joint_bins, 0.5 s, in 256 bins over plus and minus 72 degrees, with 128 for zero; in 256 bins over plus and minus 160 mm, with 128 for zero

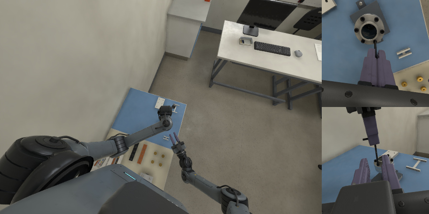R joints 21 25 -117 64 68 18 55, 309 -21 181, 61 79 0, 79 -61 0, 24. L joints 4 -1 -37 87 66 -92 123, 387 87 184, 1 -1 -100, -47 -88 0, 4. Torso joints 728. Base. Camera 207 25 1013, 29 16 -94, 47 -88 0

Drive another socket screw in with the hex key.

128 128 128 128 128 128 128 64 128 128 128 128 128 128 128 0 128 128 128 128
